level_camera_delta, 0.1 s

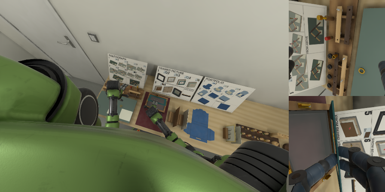R 103 895 315, 27 55 79, 18 -84 52, 0, tips 0 -6 144, 12 7 146, -12 7 146. L -183 807 376, 18 85 50, -28 53 -80, 126, tips 0 75 145, 12 -74 147, -12 -74 147. Base. Camera 1017, 0 92 39, 100 0 0

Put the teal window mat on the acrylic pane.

R501503501500500500500t500519489i500481490m500482490 L500500500500500500500 B500500500
